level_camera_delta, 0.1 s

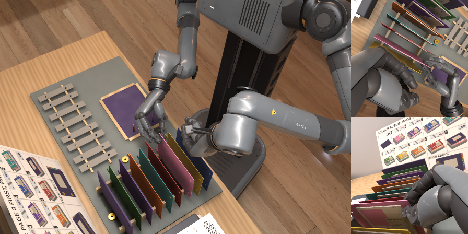R 17 956 572, 41 50 -76, -87 -4 -49, 0, tips 16 41 123, 24 53 125, 6 53 124, -13 49 121. L 86 834 537, -30 36 88, 5 -92 39, 5, tips 17 -36 124, 24 -58 124, 6 -58 124, -14 -58 121. Camera 1091, 5 83 56, 100 -6 0

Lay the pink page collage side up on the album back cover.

R499484500500500500500t506530485i498481491m500490494r501493496 L500500500t501499500i500501500m500500500r500500500
